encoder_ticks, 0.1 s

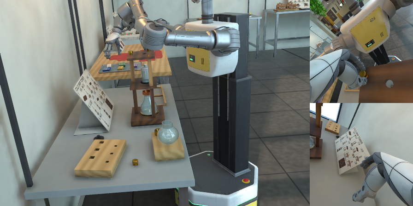R joints -35 87 49 124 99 -66 2, 441 -521 315, 0 0 -100, 92 39 0, 89, tips 10 -1 133, 26 104 135, 7 104 135, -11 44 71. L joints 99 14 -48 96 137 -99 -65, 358 -151 405, 0 0 -100, 100 0 0, 18, tips 16 -32 134, 26 -67 135, 6 -66 135, -11 -47 60. Torso joints 655. Base. Camera 1101 1451 727, -40 -85 -35, -89 45 -7
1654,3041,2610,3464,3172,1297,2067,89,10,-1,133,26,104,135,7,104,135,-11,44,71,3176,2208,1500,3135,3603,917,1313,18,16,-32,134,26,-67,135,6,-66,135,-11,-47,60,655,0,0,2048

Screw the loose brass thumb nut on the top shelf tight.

1654,3041,2611,3466,3171,1296,2069,89,10,-1,133,26,104,135,7,104,135,-11,44,71,3167,2271,1487,3207,3567,1049,1478,19,16,-32,134,26,-68,135,6,-67,135,-11,-46,60,655,0,0,2048
